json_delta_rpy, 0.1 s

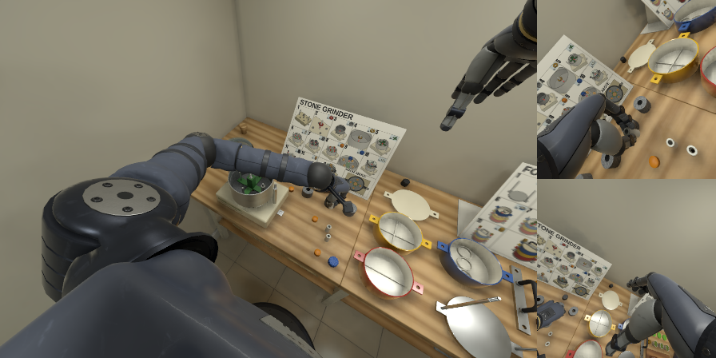R 550 2 517, 0 0 -100, 100 0 0, 96, tips 15 -12 123, 21 106 124, 4 106 125, -13 107 122, -28 104 102. L 536 114 113, 1 0 -100, -95 32 -1, 7, tips 15 -33 124, 24 -53 125, 7 -58 125, -10 -41 59, -21 -40 54. Base. Head 40 52. Camera 108 48 709, 48 40 -78, 64 -77 0

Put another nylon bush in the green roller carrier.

{"left": {"position": {"x": -3.3, "y": 10.1, "z": 13.4}, "rotation": {"roll": 0.0, "pitch": -0.1, "yaw": 0.6}, "grip": 0.00, "little": {"little_x": -0.2, "little_y": -1.0, "little_z": -1.2}}}
